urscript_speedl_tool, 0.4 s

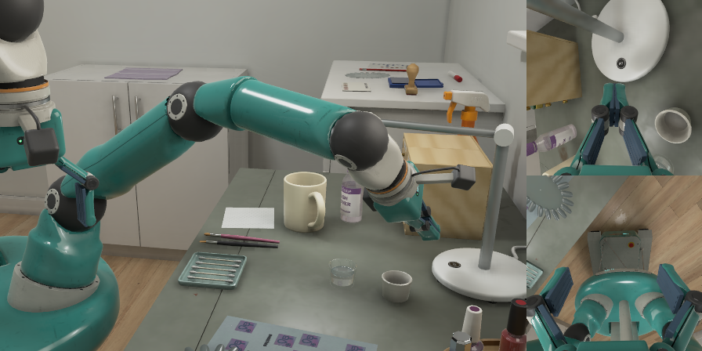R -237 254 530, 0 100 0, -81 0 -58, 96. L 250 357 765, 56 72 41, -23 61 -76, 0. Camera 1189, 0 33 94, 100 0 0

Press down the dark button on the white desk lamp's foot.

speedl(in_tool([0.000, 0.000, 0.000, 0.00, 0.00, 0.00]), a=5) # right
rq_move(0) # right
speedl(in_tool([0.022, -0.008, 0.066, 0.00, 0.00, 0.00]), a=5) # left
rq_move(255) # left
